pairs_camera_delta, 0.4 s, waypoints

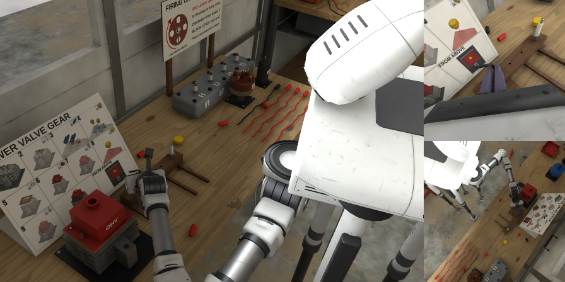R -222 108 1206, -32 -7 95, 93 -19 30, 5. Base. Camera 957, 5 -76 -64

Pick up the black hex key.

position x=+0 y=+0 z=+0 grip=+16 | base forward=+0 left=+0 turn_left=+0.0
